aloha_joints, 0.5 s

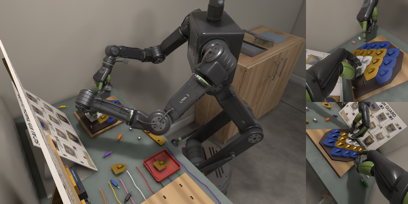R joints 41 15 -31 84 53 -74 -27, 552 -42 52, 5 9 -99, 51 85 10, 0, tips 33 78 94, 29 110 121, 5 40 64, -10 37 59, -22 38 55. L joints 47 24 -29 70 70 -78 -34, 573 150 57, -12 -15 -98, -58 82 -5, 5, tips 15 -35 123, 24 -55 125, 6 -57 125, -10 -43 56, -22 -42 51. Torso joints 407. Base. Camera 293 935 753, 0 -78 -63, -100 2 -2
[0.828, 0.424, -0.507, 1.220, 1.220, -1.370, -0.592, 0.06, 0.015, -0.035, 0.123, 0.024, -0.055, 0.125, 0.006, -0.057, 0.125, -0.010, -0.043, 0.056, -0.022, -0.042, 0.051, 0.710, 0.259, -0.548, 1.467, 0.921, -1.285, -0.479, 0.00, 0.033, 0.078, 0.094, 0.029, 0.110, 0.121, 0.005, 0.040, 0.064, -0.010, 0.037, 0.059, -0.022, 0.038, 0.055, 0.407, 0.000, 0.000, 0.000]

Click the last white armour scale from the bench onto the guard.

[0.813, 0.420, -0.509, 1.211, 1.216, -1.354, -0.608, 0.00, 0.015, -0.046, 0.120, 0.022, -0.050, 0.123, 0.006, -0.052, 0.123, -0.010, -0.043, 0.056, -0.021, -0.042, 0.051, 0.710, 0.258, -0.549, 1.467, 0.921, -1.284, -0.479, 0.00, 0.033, 0.078, 0.094, 0.029, 0.109, 0.121, 0.005, 0.040, 0.064, -0.010, 0.037, 0.059, -0.022, 0.038, 0.055, 0.407, 0.000, 0.000, 0.000]
